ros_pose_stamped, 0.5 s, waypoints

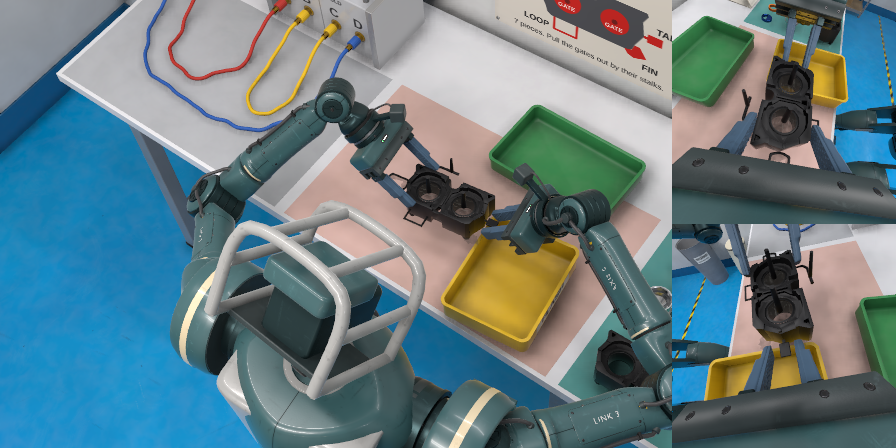R 457 -36 104, -2 73 -68, 100 3 0, 30. L 458 112 127, 1 -72 -69, -100 -2 0, 73. Base. Camera -365 -492 1594, 39 39 -83, 54 -83 -14
right_pose: {position: {x: 0.4570, y: -0.0355, z: 0.1042}, orientation: {x: -0.640, y: -0.657, z: -0.277, w: 0.285}}
right_gripper: {position: 0.0297}
left_pose: {position: {x: 0.4585, y: 0.1121, z: 0.1273}, orientation: {x: 0.656, y: -0.645, z: 0.279, w: 0.275}}
left_gripper: {position: 0.0734}
base: {forward: 0.0000, left: 0.0000, turn_left: 0.000}

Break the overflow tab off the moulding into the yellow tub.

right_pose: {position: {x: 0.4573, y: -0.0352, z: 0.1037}, orientation: {x: -0.640, y: -0.657, z: -0.278, w: 0.285}}
right_gripper: {position: 0.0013}
left_pose: {position: {x: 0.4584, y: 0.1121, z: 0.1278}, orientation: {x: 0.655, y: -0.645, z: 0.281, w: 0.276}}
left_gripper: {position: 0.0636}
